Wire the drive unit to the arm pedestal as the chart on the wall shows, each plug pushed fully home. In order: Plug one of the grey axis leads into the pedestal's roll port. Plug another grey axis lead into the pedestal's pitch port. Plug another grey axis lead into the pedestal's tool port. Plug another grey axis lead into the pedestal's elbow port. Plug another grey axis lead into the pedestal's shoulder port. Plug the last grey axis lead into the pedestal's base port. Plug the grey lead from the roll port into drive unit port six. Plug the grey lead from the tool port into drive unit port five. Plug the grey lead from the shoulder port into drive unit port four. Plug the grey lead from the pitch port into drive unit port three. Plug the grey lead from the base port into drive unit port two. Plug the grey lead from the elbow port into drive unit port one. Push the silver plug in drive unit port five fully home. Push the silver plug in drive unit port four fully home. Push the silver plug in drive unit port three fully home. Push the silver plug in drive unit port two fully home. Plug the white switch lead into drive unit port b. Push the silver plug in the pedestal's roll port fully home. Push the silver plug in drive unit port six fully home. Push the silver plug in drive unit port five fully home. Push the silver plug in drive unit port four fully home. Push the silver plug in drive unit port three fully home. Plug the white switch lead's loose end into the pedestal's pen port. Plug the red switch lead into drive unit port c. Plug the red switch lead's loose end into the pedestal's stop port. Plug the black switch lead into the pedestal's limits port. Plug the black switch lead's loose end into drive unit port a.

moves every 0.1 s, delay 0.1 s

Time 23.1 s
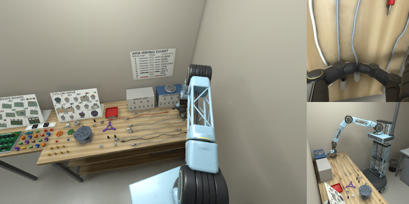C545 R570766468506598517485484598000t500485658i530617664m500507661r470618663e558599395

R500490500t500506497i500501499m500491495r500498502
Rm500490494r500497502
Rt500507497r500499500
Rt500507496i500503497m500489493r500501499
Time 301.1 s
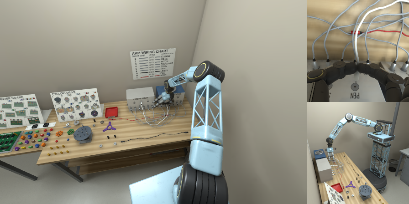C546 R532741479495599509401496483000t500486658i530626656m500508660r470623658e570596392

hold
R500499504
R500498507
R499499508
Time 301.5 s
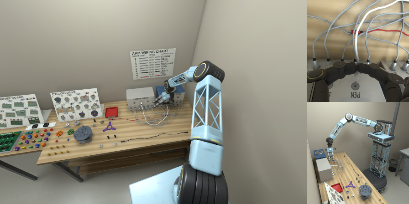C545 R532741481495599510401497483000t500486658i530626656m500508660r470623658e569596392

R499500506
R499500506
R500500506
R499500505
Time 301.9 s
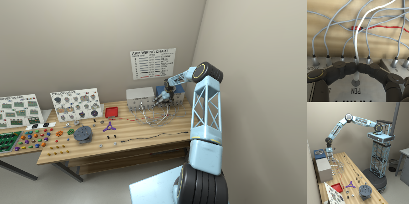C545 R532741483495599510401497483000t500486658i530626656m500508660r470623658e569598393

R499499505r500503497
R499499505
Rr500503497
Rr500504496
